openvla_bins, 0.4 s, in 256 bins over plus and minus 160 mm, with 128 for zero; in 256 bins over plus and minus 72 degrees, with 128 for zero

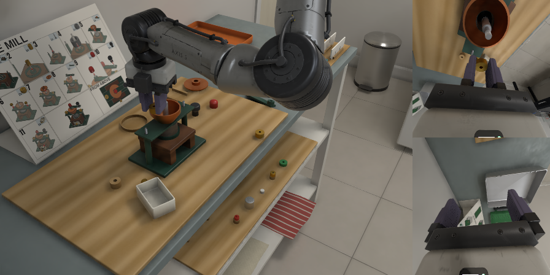R -496 -121 661, 0 80 60, 85 32 -42, 94. L -116 -74 905, 1 79 61, 94 20 -27, 22. Base. Camera 1526, 0 -80 -60

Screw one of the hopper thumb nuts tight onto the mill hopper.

128 128 128 128 128 128 255 113 148 139 128 128 128 39 128 128 128
